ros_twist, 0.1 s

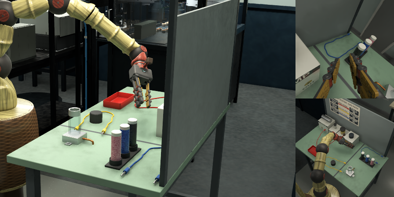R 675 -109 159, 13 -82 -55, -86 -37 35, 28. Camera 681 -1843 720, 0 95 -30, 100 1 4

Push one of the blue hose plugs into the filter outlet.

twist: {linear: {x: 0.072, y: -0.211, z: 0.043}, angular: {x: -0.02, y: 0.00, z: -0.59}}
gripper: {position: 0.028}
